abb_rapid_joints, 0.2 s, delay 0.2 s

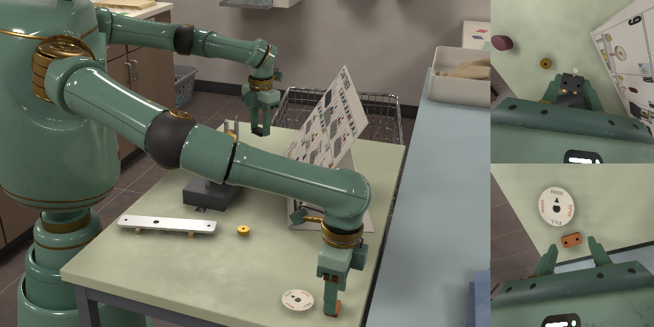R joints 84 58 -94 44 -109 88 -3, 517 -588 33, 0 0 -100, 60 80 0, 58. L joints 84 15 -81 76 112 -112 -57, 546 60 90, 1 0 -100, 46 -89 0, 40. Torso joints 308. Base. Camera 189 -1278 662, 20 87 -44, 97 -23 0
T_ROB_R: MoveAbsJ [84.3,58.1,-94.0,44.4,-109.4,87.7,-2.9], vmax, fine, tool0;
T_ROB_R: g_MoveTo 58.0;
T_ROB_L: MoveAbsJ [84.2,14.8,-80.9,75.5,111.5,-111.7,-56.8], vmax, fine, tool0;
T_ROB_L: g_MoveTo 39.5;
Set_torso [308.1];
Set_base [0.0,0.0,0.0];

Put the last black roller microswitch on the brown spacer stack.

T_ROB_L: MoveAbsJ [95.0,14.8,-82.5,78.7,125.3,-118.2,-41.7], vmax, fine, tool0;
T_ROB_L: g_MoveTo 28.5;
Set_base [0.1,0.0,0.0];
